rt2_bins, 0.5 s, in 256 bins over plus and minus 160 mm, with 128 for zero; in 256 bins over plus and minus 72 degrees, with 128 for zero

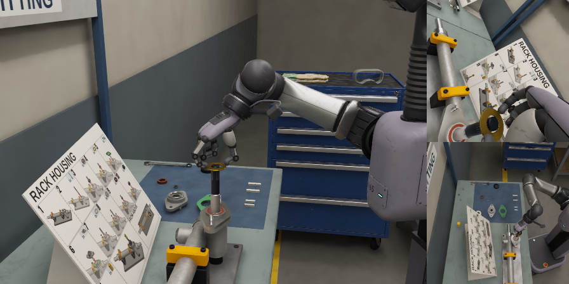R 480 1 234, 0 0 -100, 98 22 0, 22, tips 13 15 91, 14 62 92, 5 37 57, -8 35 51. Base. Camera 593 850 572, -12 -94 -31, -99 13 -1

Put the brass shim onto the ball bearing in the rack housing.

0 129 128 122 128 128 128 195 128 128 128 128 128 128 128 128 128 128 128 128 128 128 128
